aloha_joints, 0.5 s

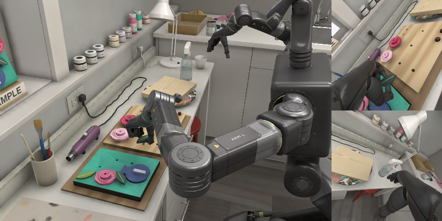R joints 94 95 -58 125 -105 92 -124, 390 -447 984, 0 1 -100, 88 -48 0, 96, tips 15 -12 123, 21 106 124, 4 106 125, -13 107 122, -28 104 102. L joints 95 55 -86 115 64 -64 43, 516 174 846, -2 1 -100, -92 39 2, 11, tips 17 -29 106, 18 -64 108, 6 -45 62, -10 -42 56, -22 -42 51. Torso joints 181. Base. Camera 129 1005 1500, 30 -81 -50, -94 -34 1
[1.661, 0.959, -1.506, 2.013, 1.125, -1.109, 0.747, 0.11, 0.017, -0.029, 0.106, 0.018, -0.064, 0.108, 0.006, -0.045, 0.062, -0.010, -0.042, 0.056, -0.022, -0.042, 0.051, 1.643, 1.653, -1.004, 2.188, -1.834, 1.606, -2.167, 1.00, 0.015, -0.012, 0.123, 0.021, 0.106, 0.124, 0.004, 0.106, 0.125, -0.013, 0.107, 0.122, -0.028, 0.104, 0.102, 0.181, 0.000, 0.000, 0.000]

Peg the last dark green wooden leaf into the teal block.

[1.633, 1.077, -1.512, 1.828, 1.487, -0.922, 0.053, 0.00, 0.018, -0.036, 0.103, 0.020, -0.055, 0.104, 0.006, -0.044, 0.063, -0.011, -0.043, 0.056, -0.021, -0.042, 0.051, 1.645, 1.653, -1.002, 2.188, -1.834, 1.608, -2.168, 1.00, 0.015, -0.012, 0.123, 0.021, 0.106, 0.124, 0.004, 0.106, 0.125, -0.013, 0.107, 0.122, -0.028, 0.104, 0.102, 0.181, 0.000, 0.000, 0.000]
